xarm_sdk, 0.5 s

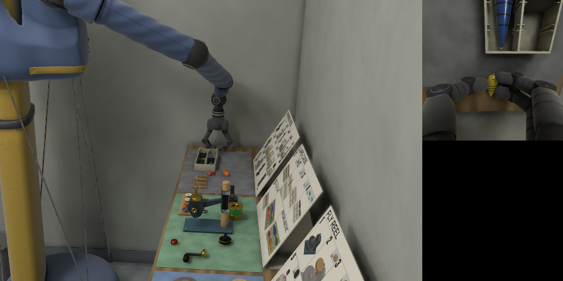R 785 146 7, -1 0 -100, -92 38 0, 11, tips 0 -19 158, 15 15 160, -15 15 160. Camera 170 -2038 811, 24 92 -32, 97 -25 3
arm.set_servo_cartesian([784.6, 146.1, 7.4, 179.7, -0.2, -112.4])
arm.set_gripper_position(63)
arm.move_thumb(0.0, -18.6, 158.2)
arm.move_index(15.2, 15.2, 160.4)
arm.move_middle(-15.2, 15.2, 160.4)

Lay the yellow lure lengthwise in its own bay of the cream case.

arm.set_servo_cartesian([785.0, 146.1, 28.5, 179.7, -0.2, -112.4])
arm.set_gripper_position(0)
arm.move_thumb(0.0, -13.9, 156.3)
arm.move_index(15.2, 11.1, 158.8)
arm.move_middle(-15.2, 10.3, 158.1)
